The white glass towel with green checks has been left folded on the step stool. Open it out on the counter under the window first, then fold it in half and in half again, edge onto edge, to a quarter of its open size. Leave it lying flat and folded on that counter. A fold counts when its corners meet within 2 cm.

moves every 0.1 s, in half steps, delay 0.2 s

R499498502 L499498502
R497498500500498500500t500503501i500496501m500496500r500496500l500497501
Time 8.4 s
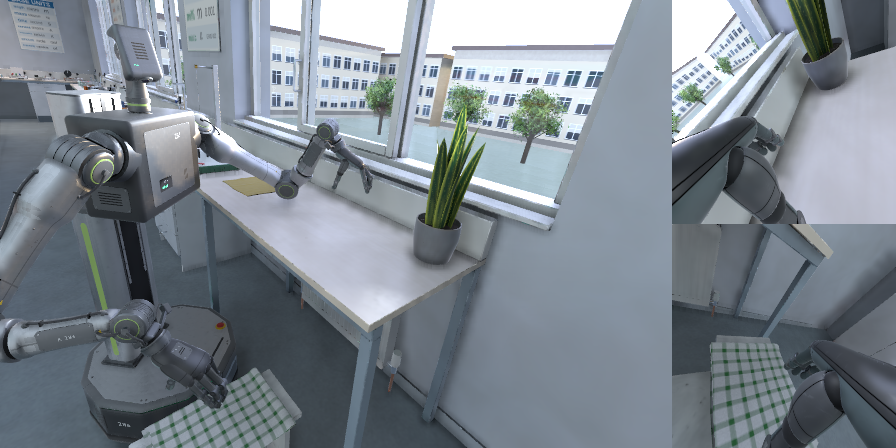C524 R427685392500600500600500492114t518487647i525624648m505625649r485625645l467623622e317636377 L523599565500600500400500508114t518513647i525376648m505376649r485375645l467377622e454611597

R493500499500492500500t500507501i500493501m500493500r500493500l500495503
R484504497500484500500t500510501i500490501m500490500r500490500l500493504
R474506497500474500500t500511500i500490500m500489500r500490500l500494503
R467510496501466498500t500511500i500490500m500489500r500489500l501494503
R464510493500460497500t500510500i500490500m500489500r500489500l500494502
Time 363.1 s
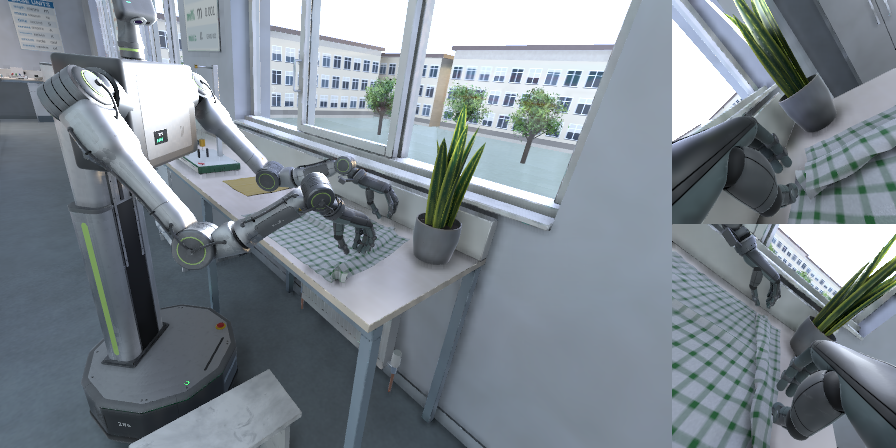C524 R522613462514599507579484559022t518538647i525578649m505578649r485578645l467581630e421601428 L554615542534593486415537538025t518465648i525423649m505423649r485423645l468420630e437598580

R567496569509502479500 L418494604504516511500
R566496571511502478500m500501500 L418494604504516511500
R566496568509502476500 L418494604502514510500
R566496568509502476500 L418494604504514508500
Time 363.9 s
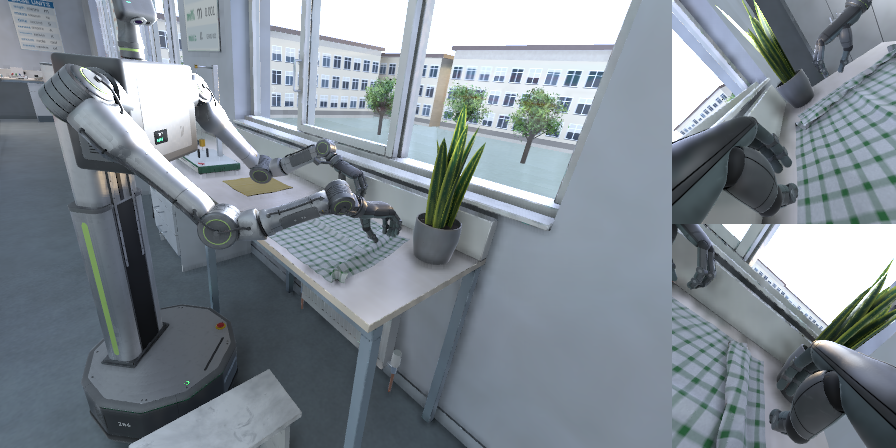C524 R547612487537591519573459555030t518532648i525579649m505580649r485580645l467582630e429595446 L525614578523596486421527555025t518465648i525423649m505423649r485423645l468420630e420602618

R548506548507502482500 L425498593502512507500
R534510534506502487500 L431504586502508507500
R518518515 L437510575502504504500
R507524504 L441514568
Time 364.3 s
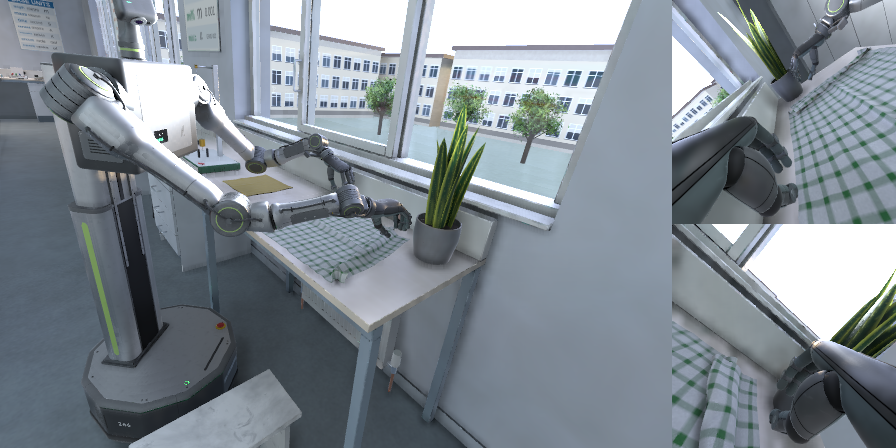C524 R558612498546586523568449552030t518532648i525579649m505580649r485580645l467582630e434589452 L511613595518598487424522561025t518465648i525423649m505423649r485423645l468420630e409597638

R501526498 L446514562
R498524499 L451514556
R497518497 L461512543
R497512497 L473508529
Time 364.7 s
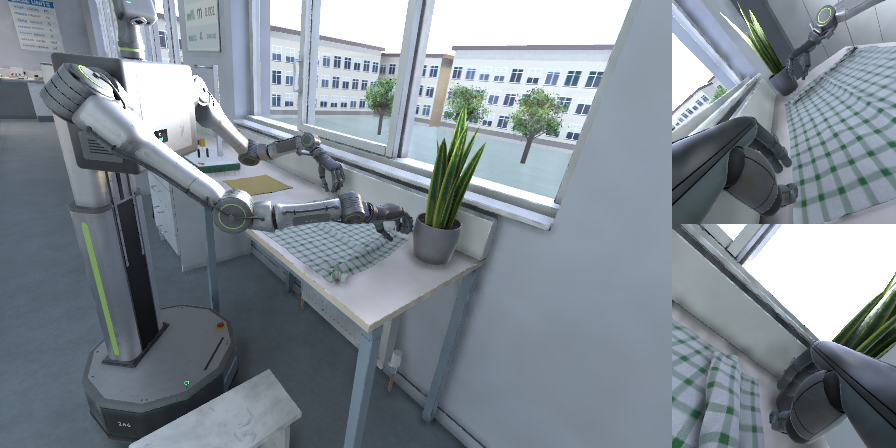C524 R560616499548585523568447552030t518532648i525579649m505580649r485580645l467582630e436587454 L501616607516598487425521562025t518465648i525423649m505423649r485423645l468420630e397592651

R497506497 L484502516
hold
hold
hold
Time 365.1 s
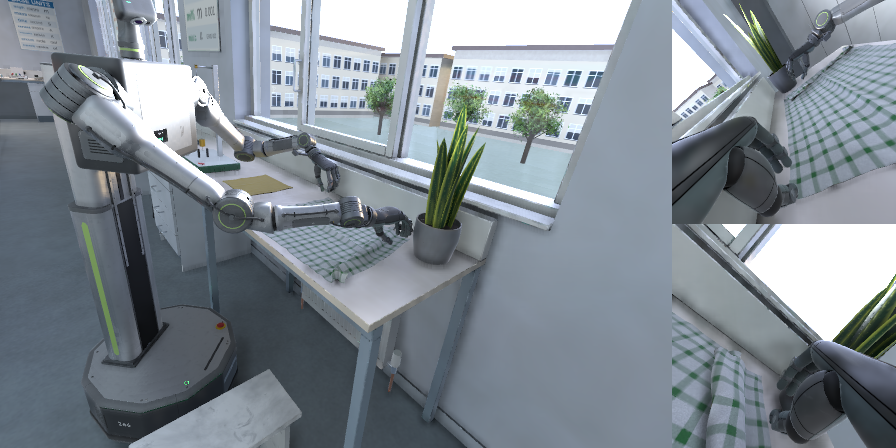C524 R560619499548585523568447551030t518532648i525579649m505580649r485580645l467582630e436587454 L497618613516598487425521562025t518465648i525423649m505423649r485423645l468420630e391588657

hold
hold
R495496496
R495494496 L498496496
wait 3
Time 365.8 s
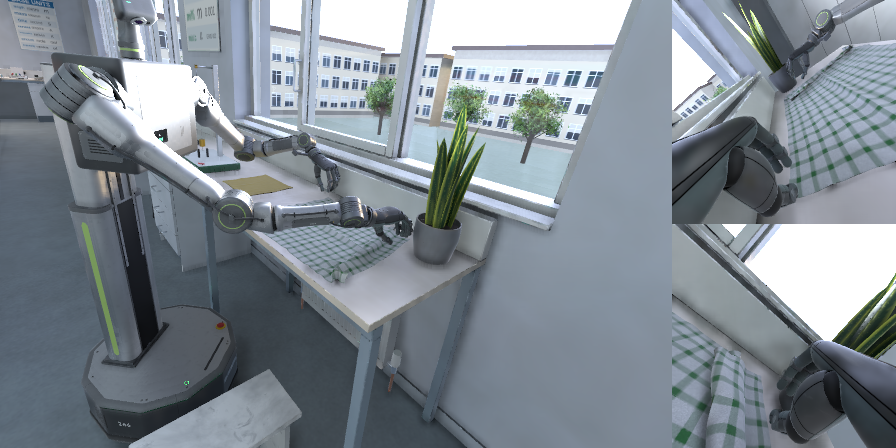C524 R560619499548584523568447551030t518532648i525579649m505580649r485580645l467582630e436588454 L497618613516598487425521562025t518465648i525423649m505423649r485423645l468420630e390588657

R496504499 L505508491
R494510501 L511520483
R493518505 L516530477
R493520505 L515534479
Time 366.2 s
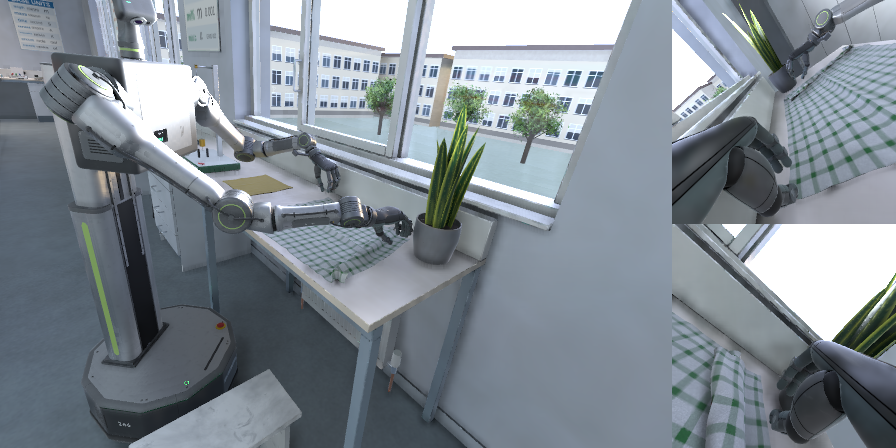C524 R560619499548584523568447552030t518532648i525579649m505580649r485580645l467582630e436588454 L497619612516598487425521562025t518465648i525423649m505423649r485423645l468420630e391589656

R492516506 L507528485
R492512504 L501522493
R493506502 L497510497
hold
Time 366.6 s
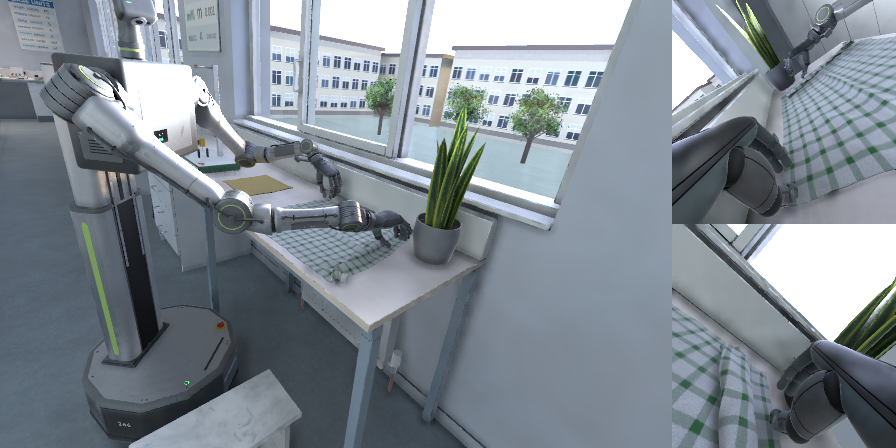C524 R560623500548584523568447551030t518532648i525579649m505580649r485580645l467582630e435588455 L500624609516598487425521562025t518465648i525423649m505423649r485423645l468420630e393594651

hold
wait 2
R496498499 L498500499
R496500499 L498502499
R496502499
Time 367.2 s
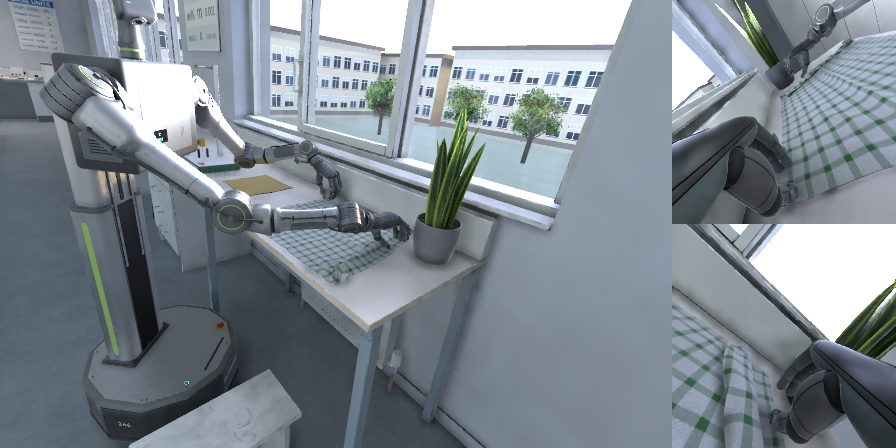C524 R559624501548584523568447551030t518532648i525579649m505580649r485580645l467582630e435589455 L500626609516598487425521562025t518465648i525423649m505423649r485423645l468420630e393595650

hold
hold
hold
R497498497 L497500497
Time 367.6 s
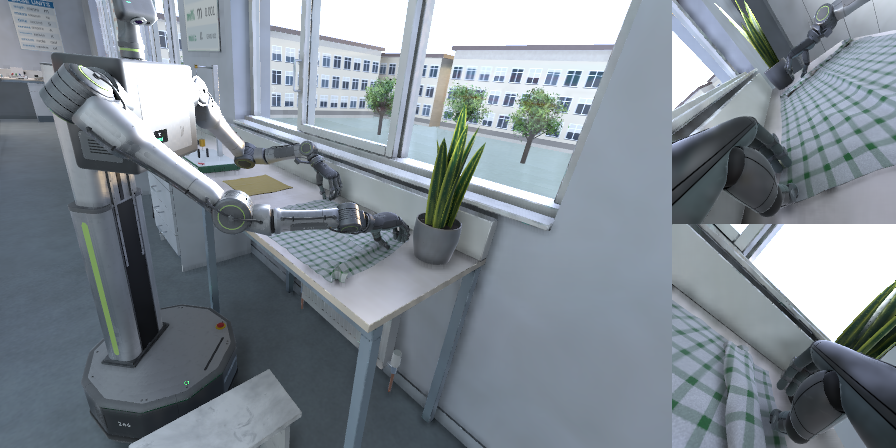C524 R559624501548584523568447551030t518532648i525579649m505580649r485580645l467582630e435589455 L500626609516598487425521562025t518465648i525423649m505423649r485423645l468420630e393595650

R497502497
hold
L498500499
hold
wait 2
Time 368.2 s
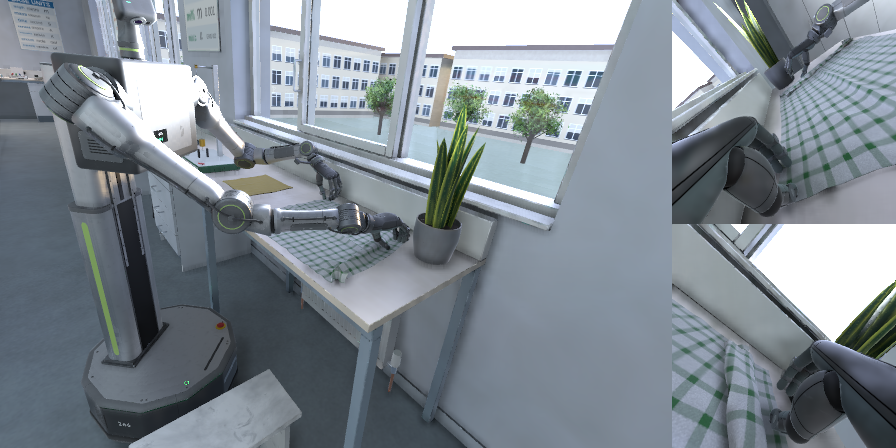C524 R559625500548584523568447551029t518533648i525579649m505580649r485580645l467582630e435588455 L500626609516598487425521562024t517465648i525423649m505423649r485423645l468420630e393595649

Rt500498501 L493500505t501500500
L487500513
L477500525t501501500
L469498534
Rt500497500 L464498543
L459498549t499503501
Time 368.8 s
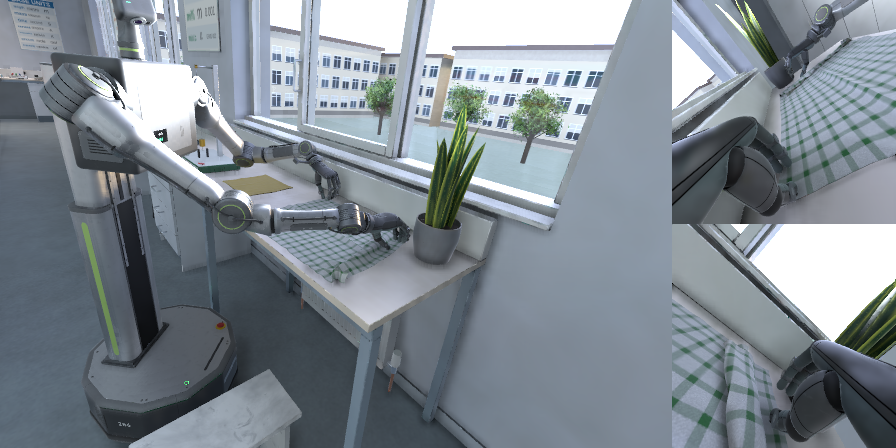C524 R559625500548585523568447551029t518533648i525579649m505580649r485580645l467582630e435588455 L498627612516598487425521562022t519463648i525423649m505423649r485423645l468420630e391594651

L456498549
L456498549
Rt500497501 L456498549t499503500
L458498551
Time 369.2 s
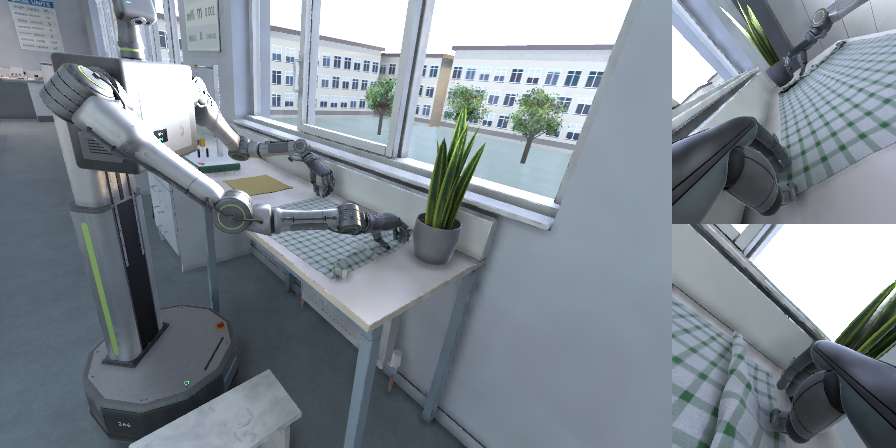C524 R559625500548585523568447552029t518533648i525579649m505580649r485580645l467582630e435588455 L491627620516598487425521562023t518464648i525423649m505423649r485423645l468420630e383589659

Rt500496501 L459500549t499503500
L463500545
L469500534
Rt501496501 L478498523
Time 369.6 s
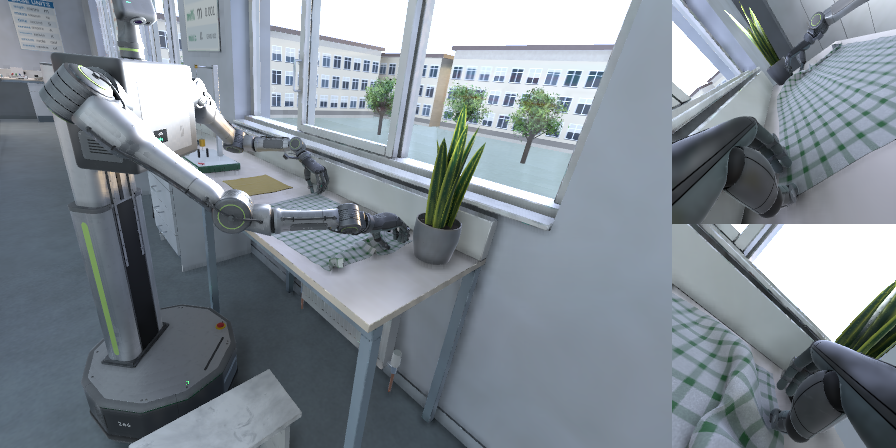C524 R559625500548584523568447552029t518533648i525579649m505580649r485580645l467582630e435588455 L484627629516598487425521562024t518465648i525423649m505423649r485423645l468420630e375582666

L487498513
Rt501495501 Lt499503501
hold
hold
